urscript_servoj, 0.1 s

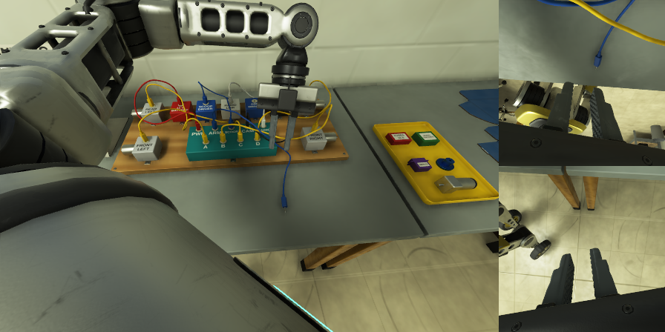R joints 100 93 -88 111 -75 87 143, 362 -395 200, 16 25 -95, 84 -55 0, 21. L joints 93 45 -95 98 120 -92 80, 373 153 149, -43 -22 -88, 46 -89 0, 22. Torso joints 446. Base. Head 35 53. Camera 100 43 450, 49 35 -80, 58 -82 0
servoj([1.7445, 1.6203, -1.5359, 1.9427, -1.3130, 1.5247, 2.4909]) # right
rq_move(206) # right
servoj([1.6225, 0.7814, -1.6625, 1.7182, 2.0903, -1.5983, 1.4008]) # left
rq_move(204) # left
set_torso([0.446])
set_base([0.000, 0.000, 0.0000])
set_head([0.6147, 0.9292])

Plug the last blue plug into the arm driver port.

servoj([1.7441, 1.6206, -1.5365, 1.9426, -1.3128, 1.5229, 2.4900]) # right
servoj([1.4835, 0.7343, -1.6783, 1.5905, 2.1376, -1.5291, 1.3459]) # left
set_torso([0.447])
set_head([0.6134, 0.9294])
